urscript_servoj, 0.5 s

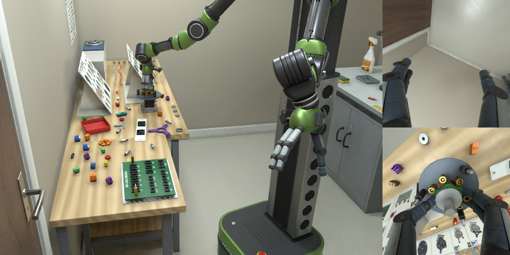R joints 44 34 38 -43 -74 -81, 433 -666 931, -1 -1 -100, 65 76 -1, 46, tips 0 -24 144, 12 36 146, -12 42 146. L joints 41 36 77 -30 -114 -46, 532 686 1184, 33 34 -88, -94 6 -33, 126, tips 0 75 145, 12 -74 147, -12 -74 147. Torso joints 843. Base. Camera 1101 1258 1654, -40 -81 -43, -90 44 1
servoj([0.7762, 0.5949, 0.6635, -0.7424, -1.2849, -1.4120]) # right
rq_move(162) # right
set_thumb([0.000, -0.024, 0.144]) # right
set_index([0.012, 0.036, 0.146]) # right
set_middle([-0.012, 0.042, 0.146]) # right
servoj([0.7171, 0.6364, 1.3374, -0.5232, -1.9866, -0.8052]) # left
rq_move(0) # left
set_thumb([0.000, 0.075, 0.145]) # left
set_index([0.012, -0.074, 0.147]) # left
set_middle([-0.012, -0.074, 0.147]) # left
set_torso([0.843])
set_base([0.000, 0.000, 0.0000])

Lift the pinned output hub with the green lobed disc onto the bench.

servoj([0.7762, 0.5991, 0.6521, -0.7460, -1.2813, -1.4078]) # right
rq_move(191) # right
set_thumb([0.000, -0.016, 0.142]) # right
set_index([0.012, 0.027, 0.145]) # right
set_middle([-0.012, 0.051, 0.146]) # right
set_base([0.000, 0.000, -0.0001])
